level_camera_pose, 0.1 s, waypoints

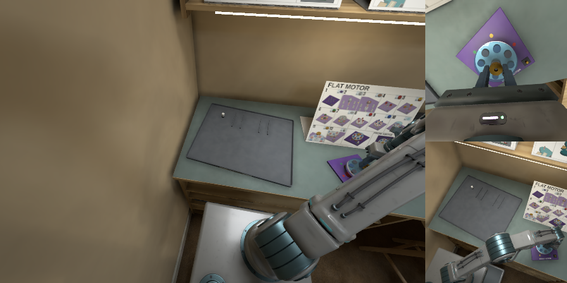R 651 603 321, 0 100 0, 92 0 -39, 29. Base. Camera 683, 0 80 60, 100 0 0
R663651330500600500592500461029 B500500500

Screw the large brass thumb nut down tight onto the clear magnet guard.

R663651331500600500542500409024
